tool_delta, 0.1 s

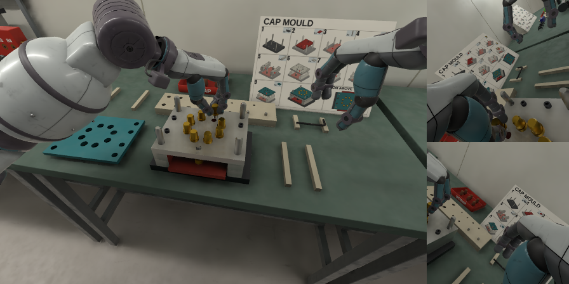R 244 219 331, -1 99 12, -9 -12 99, 70, tips 22 13 153, 33 103 155, 9 103 154. L -3 281 415, 13 98 16, -82 20 -54, 2, tips 23 -49 152, 36 -72 156, 8 -71 154. Base. Camera 412, 0 70 72, 100 0 0

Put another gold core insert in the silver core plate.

R500500500500500500501t500500500i500500500m500500500 L500501500499501500498t500491496i496510497m501505498 B500500500
